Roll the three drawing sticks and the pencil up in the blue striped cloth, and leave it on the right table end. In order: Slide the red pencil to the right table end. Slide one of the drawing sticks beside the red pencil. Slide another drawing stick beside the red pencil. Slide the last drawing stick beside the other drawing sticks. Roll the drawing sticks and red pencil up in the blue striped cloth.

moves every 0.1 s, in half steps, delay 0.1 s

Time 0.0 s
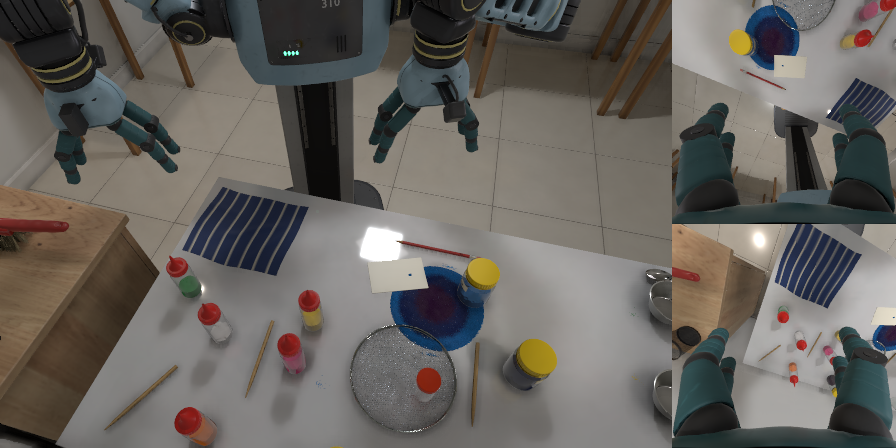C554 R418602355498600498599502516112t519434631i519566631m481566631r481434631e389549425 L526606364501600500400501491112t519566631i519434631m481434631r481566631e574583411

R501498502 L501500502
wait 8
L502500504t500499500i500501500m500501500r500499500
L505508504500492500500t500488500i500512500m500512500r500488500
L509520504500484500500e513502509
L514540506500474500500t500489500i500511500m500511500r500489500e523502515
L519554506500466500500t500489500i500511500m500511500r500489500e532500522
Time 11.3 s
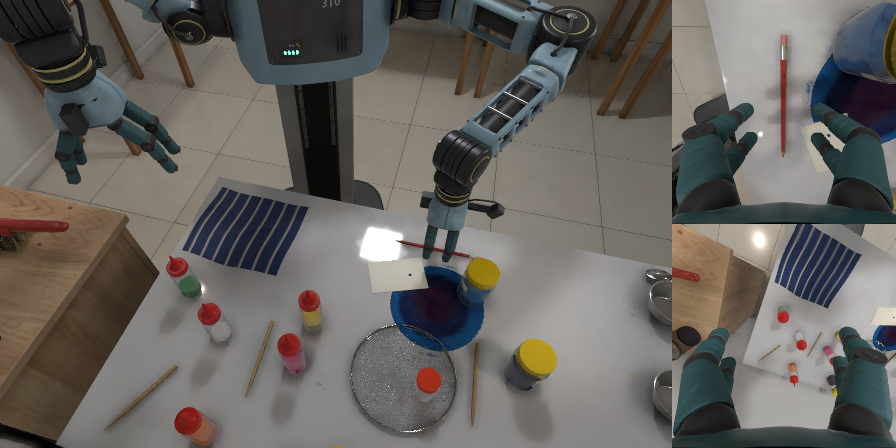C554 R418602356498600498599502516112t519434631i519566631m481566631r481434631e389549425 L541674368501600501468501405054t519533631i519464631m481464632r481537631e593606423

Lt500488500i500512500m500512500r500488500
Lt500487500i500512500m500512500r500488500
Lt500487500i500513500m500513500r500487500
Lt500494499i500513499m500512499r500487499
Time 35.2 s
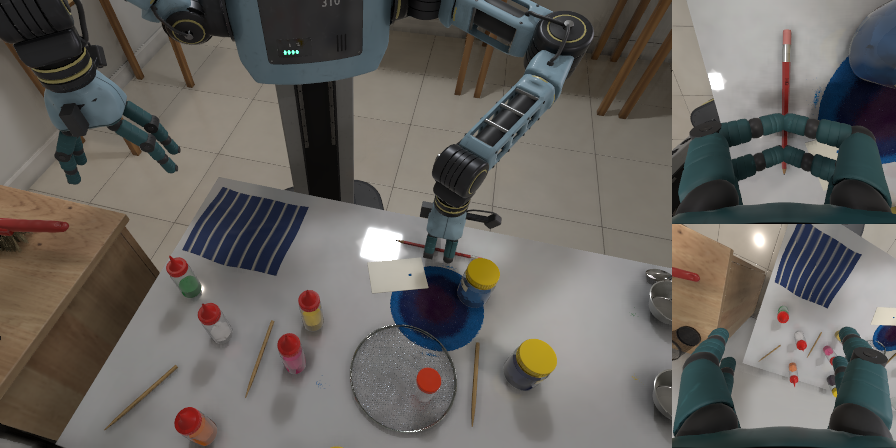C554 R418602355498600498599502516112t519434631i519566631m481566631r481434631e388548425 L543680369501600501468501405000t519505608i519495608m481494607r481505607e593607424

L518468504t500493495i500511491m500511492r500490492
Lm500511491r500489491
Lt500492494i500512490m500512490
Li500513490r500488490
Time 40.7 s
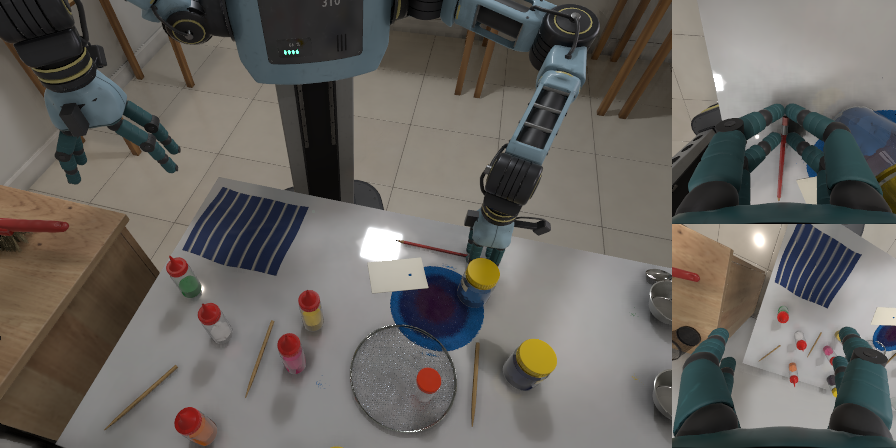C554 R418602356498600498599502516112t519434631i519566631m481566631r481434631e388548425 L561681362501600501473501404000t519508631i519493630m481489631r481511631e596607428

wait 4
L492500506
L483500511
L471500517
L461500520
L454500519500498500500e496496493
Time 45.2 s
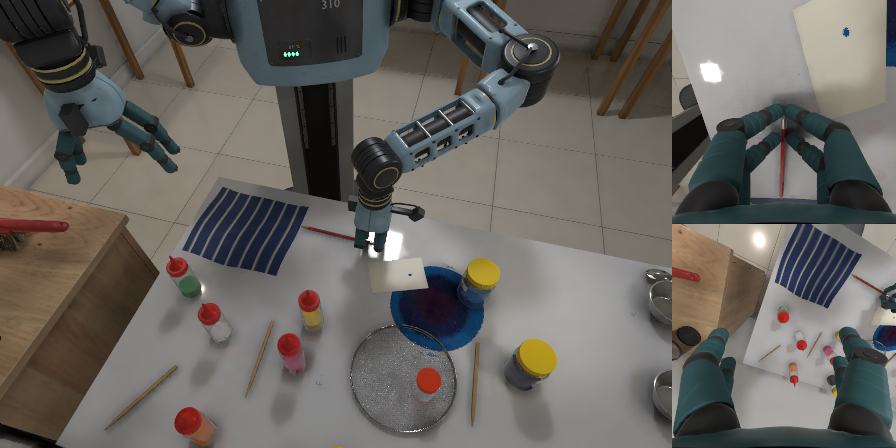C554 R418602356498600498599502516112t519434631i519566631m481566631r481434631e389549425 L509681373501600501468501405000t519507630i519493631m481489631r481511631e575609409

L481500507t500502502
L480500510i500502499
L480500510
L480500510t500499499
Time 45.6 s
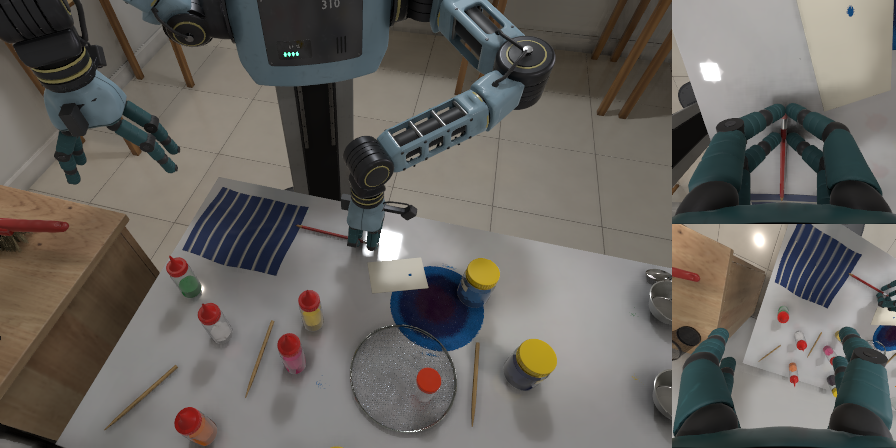C554 R418602356498600498599502516112t519434631i519566631m481566631r481434631e389549425 L505681374501600501468501405000t519509632i519494630m481489631r481511631e573610408

L480500508t500498498
L481500507t500497497i500500501
L485498506t500496497
L489498505i500499501
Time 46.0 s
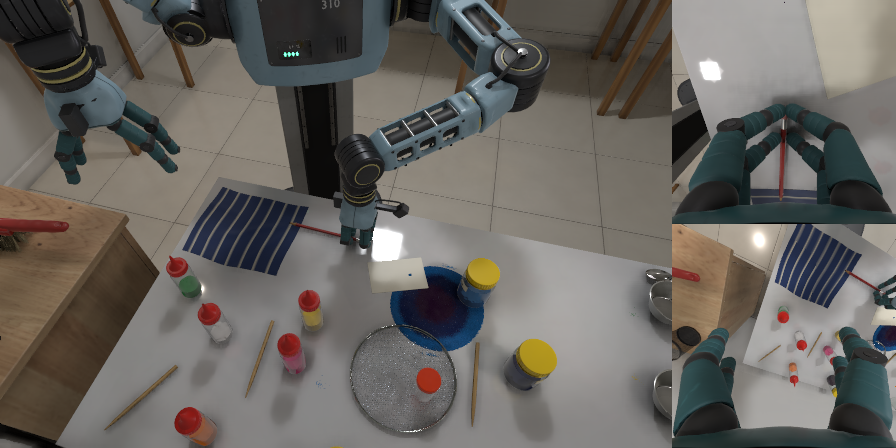C554 R418602356498600498599502516112t519434631i519566631m481566631r481434631e389549425 L502681375501600501468501405000t519508631i519494630m481489631r481511631e570610406

Lt500499500i500499500
Lt500502502i500499499
Lt500503503
L501500502t500505504i500500499
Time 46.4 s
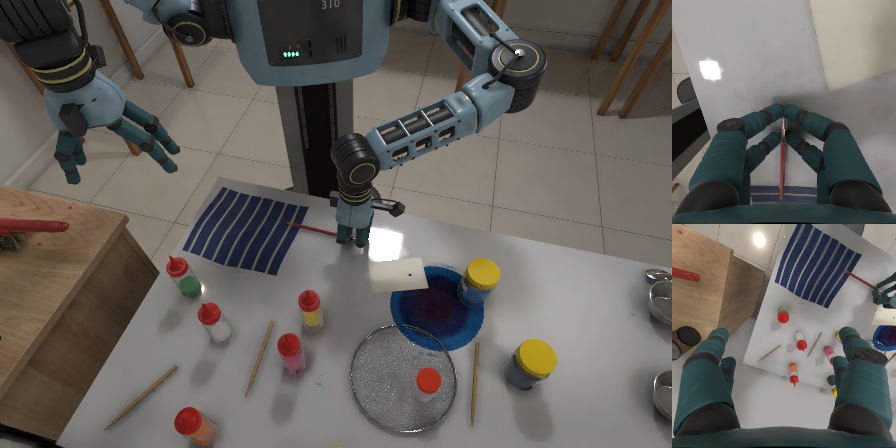C554 R418602356498600498599502516112t519434631i519566631m481566631r481434631e389549425 L500681376501600501468501405000t519507630i519493630m481489631r481511631e569610406

Lt500505503i500501500
hold
Lt500501500
Lt500499498
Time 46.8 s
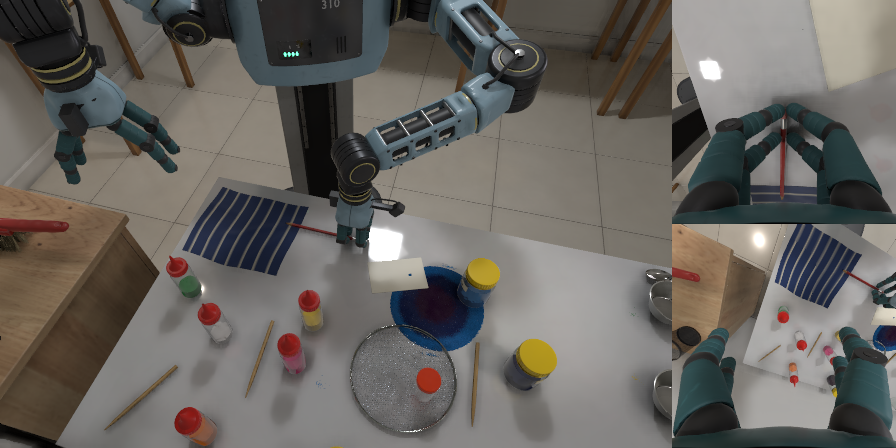C554 R418602356498600498599502516112t519434631i519566631m481566631r481434631e389549425 L500681376501600501468501405001t519510633i519493630m481489631r481511631e569610406

L498500501t500497496
L493500504t500496496
L485498506t500498499
L478498509t500500501
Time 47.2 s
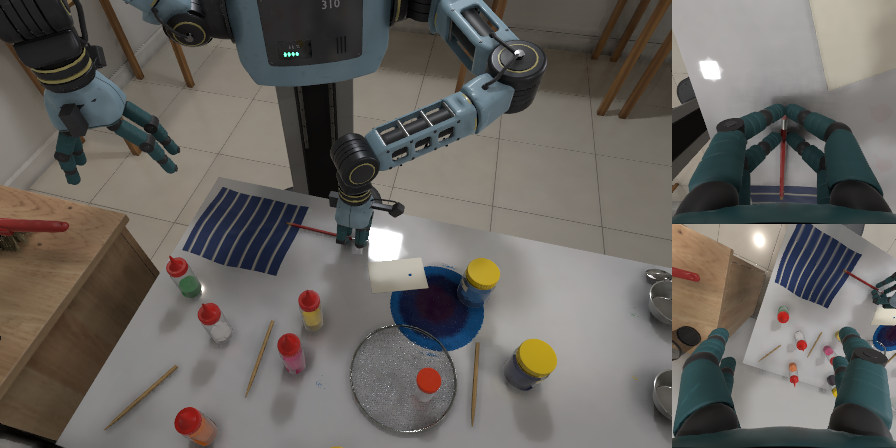C554 R418603355498600498599502516112t519434631i519566631m481566631r481434631e389549425 L500681376501600501468501405000t519508630i519494630m481489631r481511631e569610406

L471498510
L468498512
L468498512
L468500512
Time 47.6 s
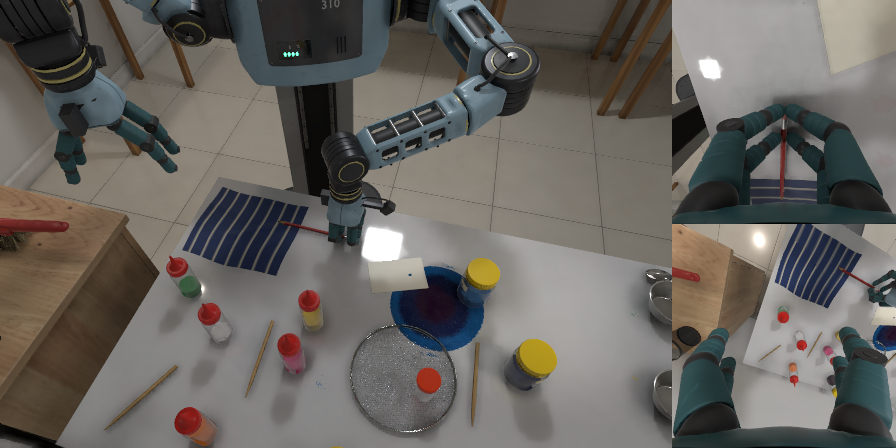C554 R418602356498600498599502516112t519434631i519566631m481566631r481434631e389549425 L495681377501600501468501405000t519508631i519494630m481489631r481511631e565611404

L468500512
L470498511
L470498511
L470500511
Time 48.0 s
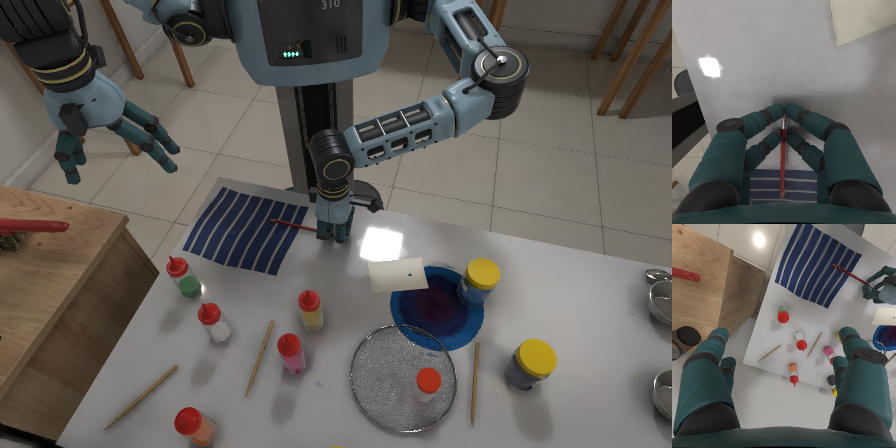C554 R418602356498600498599502516112t519434631i519566631m481566631r481434631e389549425 L490681379501600501468501405000t519508631i519494630m481489631r481511631e562611403

L468500512
L469500514
L469498514t500500501
L471500513
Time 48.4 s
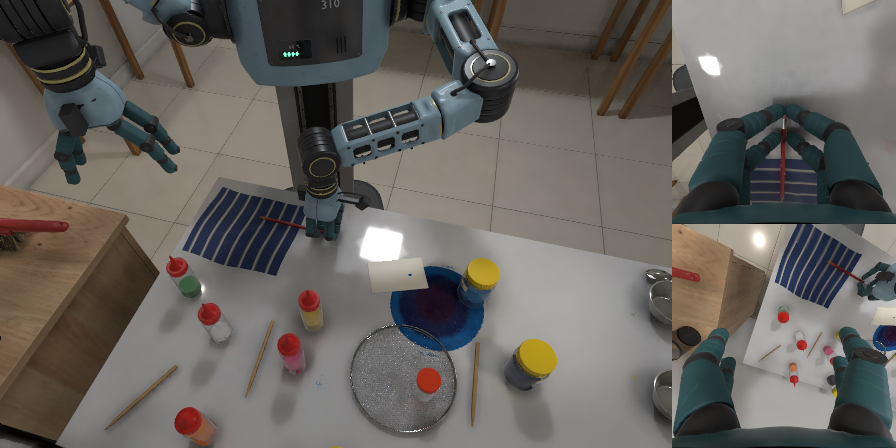C554 R418603356498600498599502516112t519434631i519566631m481566631r481434631e389549425 L485681380501600501468501405000t519508631i519494630m481489631r481511631e557612402

L471500510
L478500509t500499500
L485498506
L493498504t500499499
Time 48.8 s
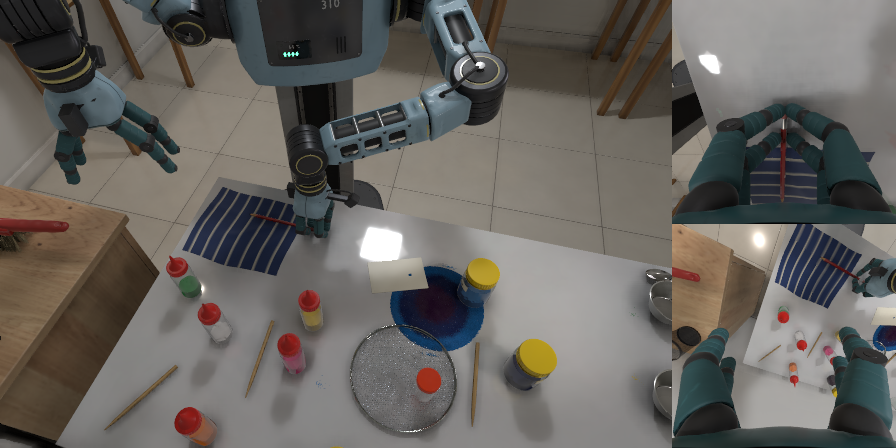C554 R417603356498600498599502516112t519434631i519566631m481566631r481434631e389549425 L480681382501600501468501405000t519508632i519493630m481489631r481511631e553612401

hold
Lt500499498i500501499
Li500502499
Lt500501500i500501499
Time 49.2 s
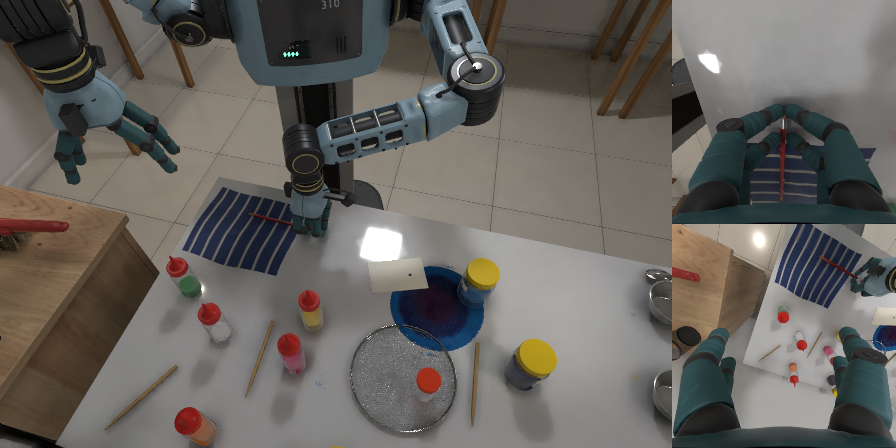C554 R418603356498600498599502516112t519434631i519566631m481566631r481434631e389549425 L479681382501600501468501405000t519507630i519494630m481489631r481511631e552612401

Lt500501501
Li500500501
L497498504
L491496505
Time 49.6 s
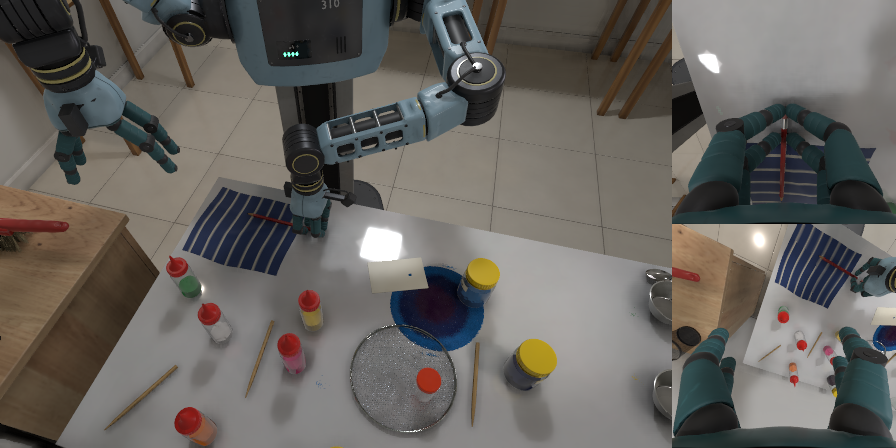C554 R418603356498600498599502516112t519434631i519566631m481566631r481434631e389549425 L479681382501600501468501405000t519509631i519494630m481489631r481511631e552612401

L488496506
L487496505i500500499
L483498506
L478498509
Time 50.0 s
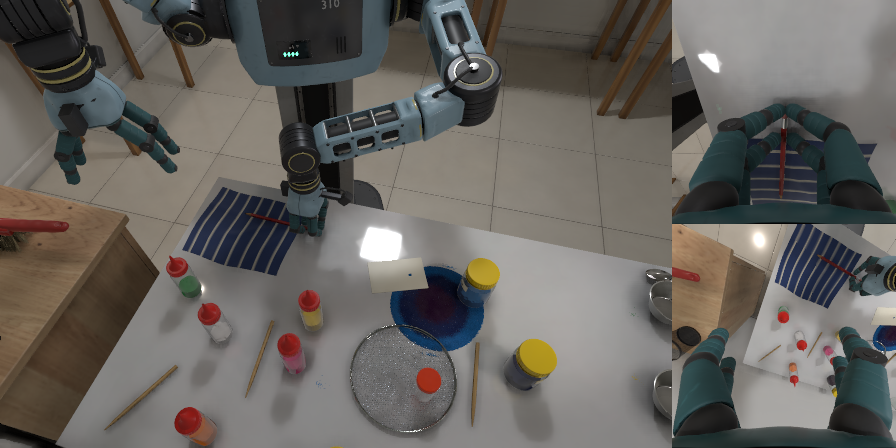C554 R417603356498600498599502516112t519434631i519566631m481566631r481434631e389549425 L477681383501600501468501405000t519509631i519494631m481489631r481511631e551612401

L474500511
L471500510
L471500510
L472498512
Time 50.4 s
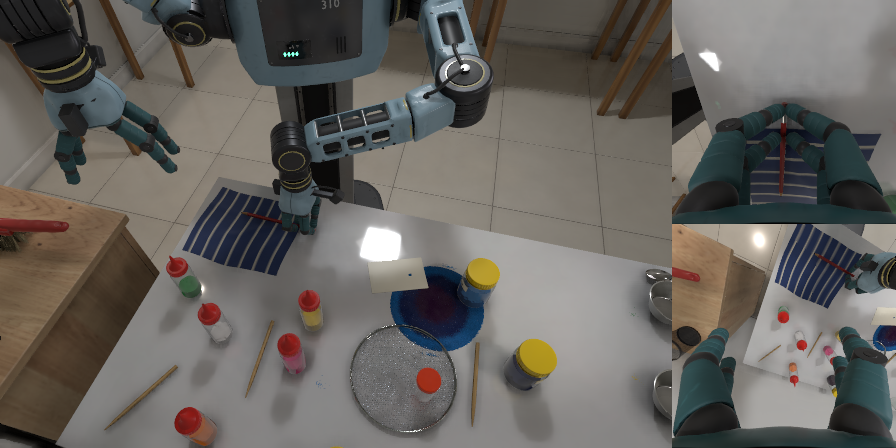C554 R418603356498600498599502516112t519434631i519566631m481566631r481434631e389549425 L472681384501600501468501405000t519509631i519493630m481489631r481511631e547612400

L472498512
L471498510
L471498510
L471498510
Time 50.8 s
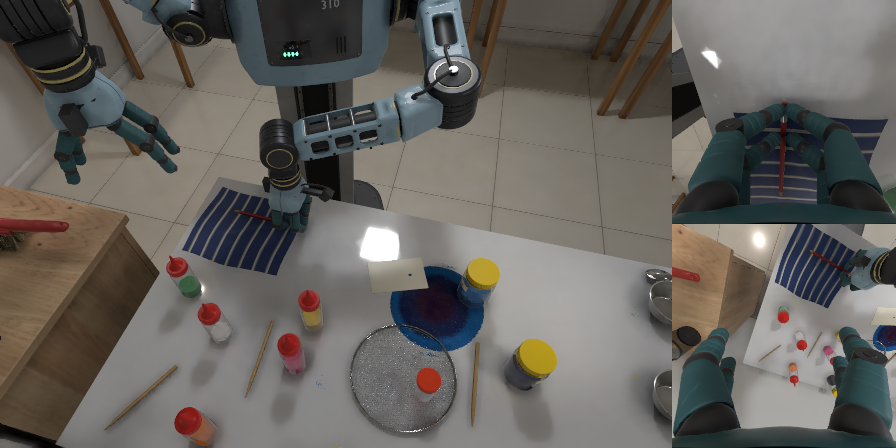C554 R418603356498600498599502516112t519434631i519566631m481566631r481434631e389549425 L467681386501600501468501405000t519509631i519493630m481489631r481511631e542613400

L476500510
L482500509
L489500505
hold
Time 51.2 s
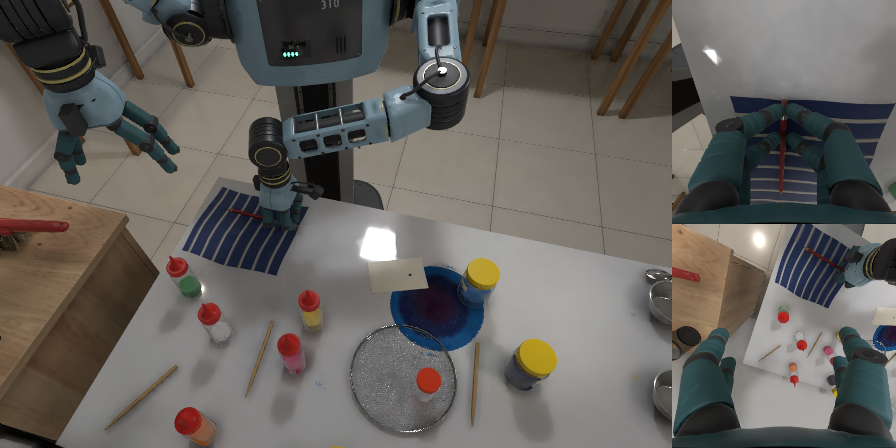C554 R417603356498600498599502516112t519434631i519566631m481566631r481434631e389549425 L463681387501600501468501405000t519509631i519493630m481489631r481511631e538613400

hold
Li500501500
Li500501501
hold
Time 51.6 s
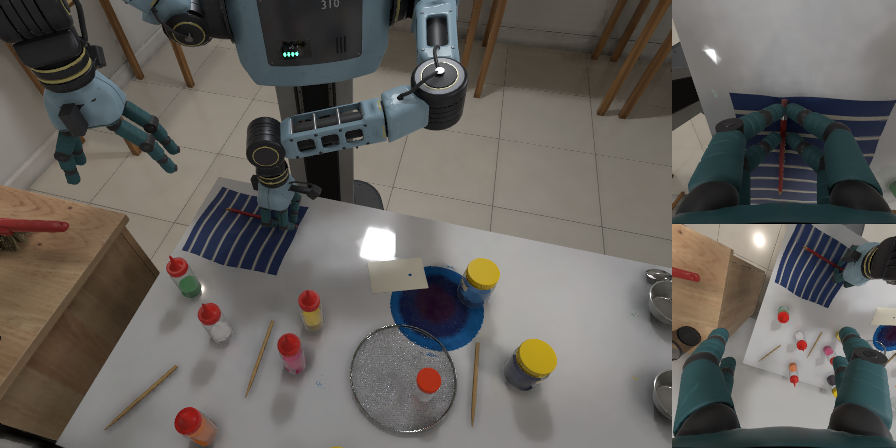C554 R418603356498600498599502516112t519434631i519566631m481566631r481434631e389549425 L462681387501600501468501405000t519509631i519493630m481489631r481511631e538613400

L503496501t500499500i500502501
L504494500
L511492499i500501499
L521492496i500500499
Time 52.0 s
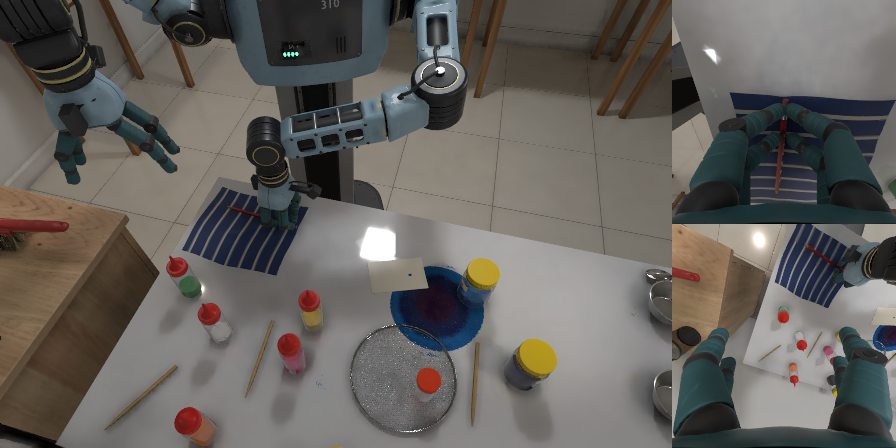C554 R417603356498600498599502516112t519434631i519566631m481566631r481434631e389549425 L462680387501600501468501405000t519508631i519494631m481489631r481511631e538613400

L527494495
L529498494i500500499
L521504496
L514508497
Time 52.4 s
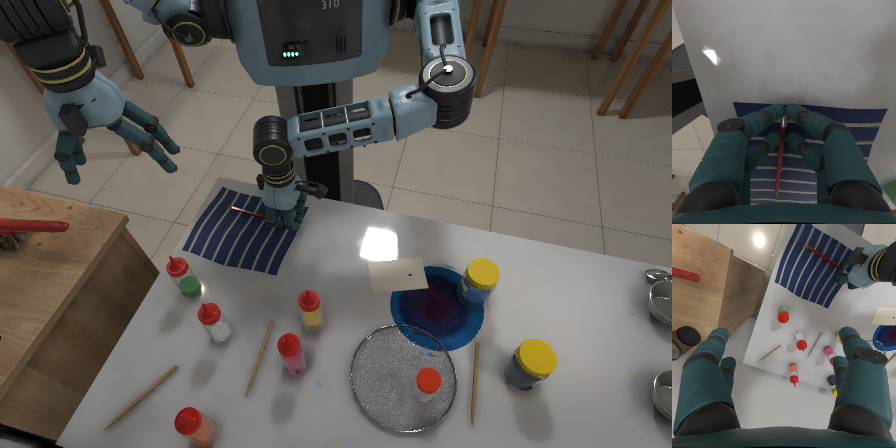C554 R418603356498600498599502516112t519434631i519566631m481566631r481434631e389549425 L466680386501600501468501405000t519508631i519493630m481489631r481511631e541612400

L507510501
L503506501
L501502502
L497498504
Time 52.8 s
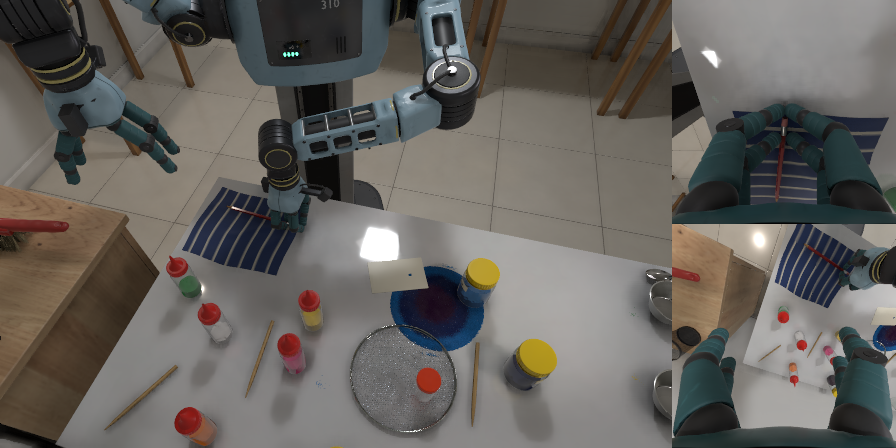C554 R417603356498600498599502516112t519434631i519566631m481566631r481434631e389549425 L467681386501600501468501405000t519508631i519493630m481489631r481511631e542613400

L496498505
L491498505
L487498505
L485498506
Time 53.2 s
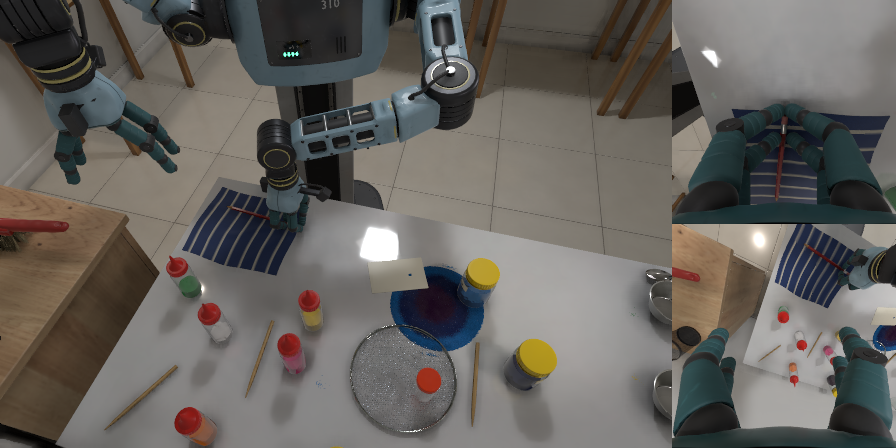C554 R418603356498600498599502516112t519434631i519566631m481566631r481434631e389549425 L467681386501600501468501405000t519508631i519493630m481489631r481511631e542613400

L485498506
L485498506
L488498506
L489498505
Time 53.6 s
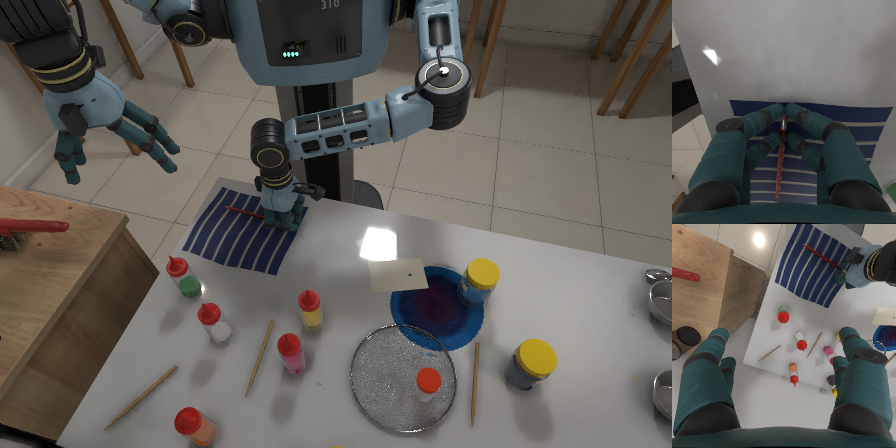C554 R417603356498600498599502516112t519434631i519566631m481566631r481434631e389549425 L464681386501600501468501405000t519508631i519493630m481489631r481511631e539613400

hold
hold
hold
hold
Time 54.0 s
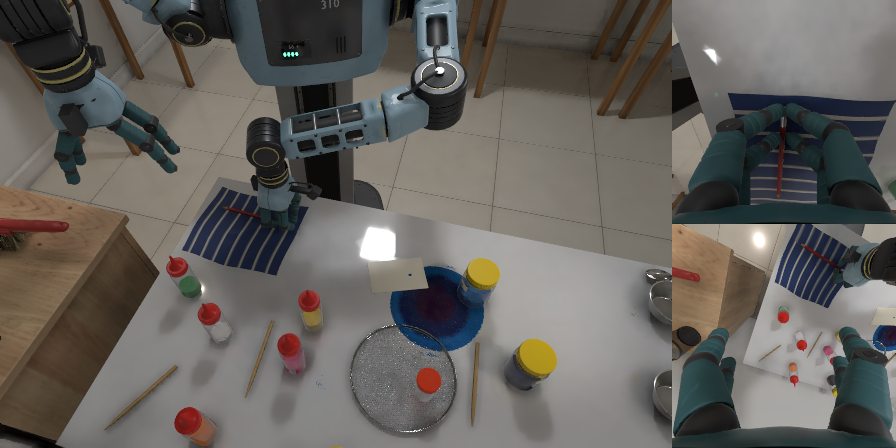C554 R417603356498600498599502516112t519434631i519566631m481566631r481434631e389549425 L462681387501600501468501405000t519508631i519493630m481489631r481511631e538613400

hold
L503480501
L506458499
L528434493
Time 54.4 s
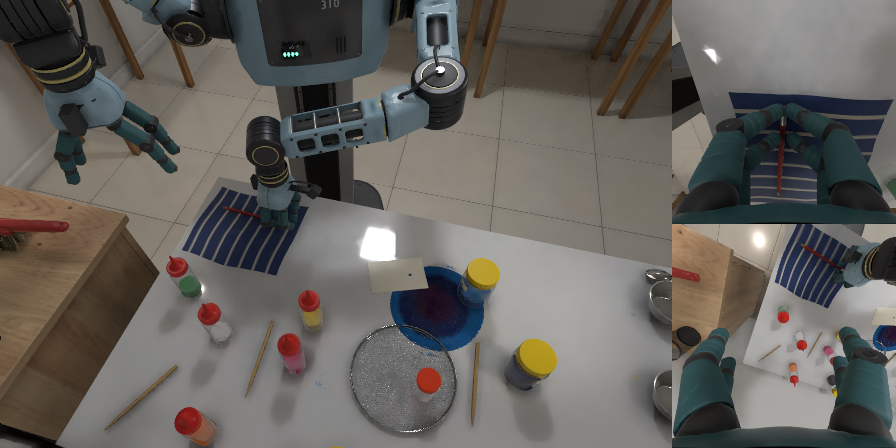C554 R417603355498600498599502516112t519434631i519566631m481566631r481434631e389549425 L462679387501600501468501405000t519508631i519493630m481489631r481511631e538613400

L552422483
L579422471
L596426464
L607430463
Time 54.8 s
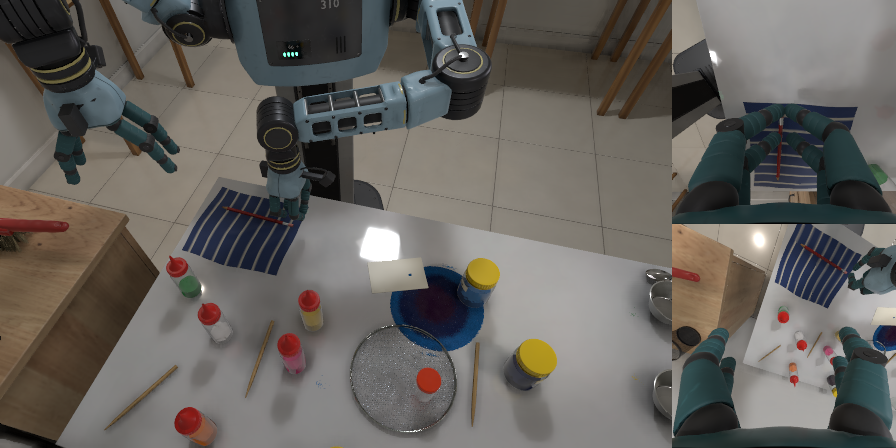C554 R417603356498600498599502516112t519434631i519566631m481566631r481434631e389549425 L471667383501600500468501405000t519508631i519493630m481489631r481511631e545607400

L611430461
L608432461
L603436461502502499500
L592446464502510499500
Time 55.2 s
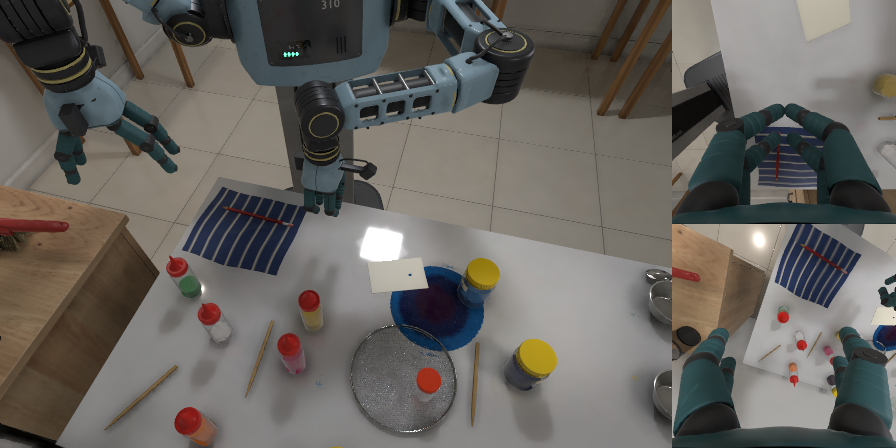C554 R418603356498600498599502516112t519434631i519566631m481566631r481434631e389549425 L489656376500600501468501405000t519508631i519493630m481489631r481511631e560602402

L580460468502520499500
L564474472500532500500
L555484476499538498500
L550488479499542498500
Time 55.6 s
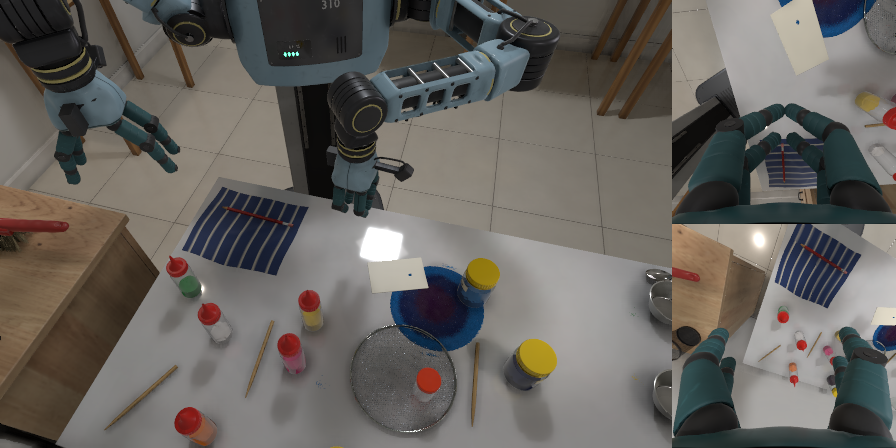C554 R418602356498600498599502516112t519434631i519566631m481566631r481434631e389549425 L502649371500600501456501410000t519508631i519493630m481489631r481511631e569599405

L547490478499544498500
L544488480500544500500
L544488480500544500500
L544490480500544500500
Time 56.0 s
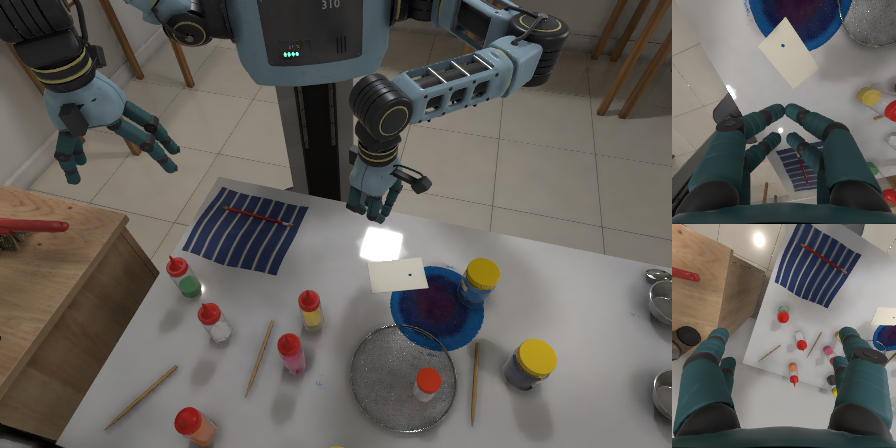C554 R418602356498600498599502516112t519434631i519566631m481566631r481434631e389549425 L510647367501600501435501424000t519508631i519493630m481489631r481511631e573598407

L544490480500544500500
L545490479499542498500
L545490479499544498500
L545492479498544501500
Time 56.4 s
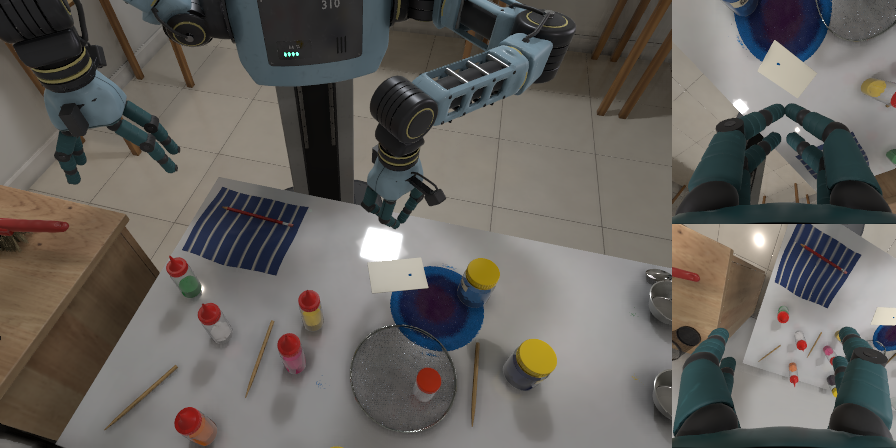C554 R418602356498600498599502516112t519434631i519566631m481566631r481434631e389549425 L518646363501600501418501443000t519508631i519493630m481489631r481511631e576598409

L545492479498544501500
L545490479500544500500
L545488479500542500500
L544488480500544500500
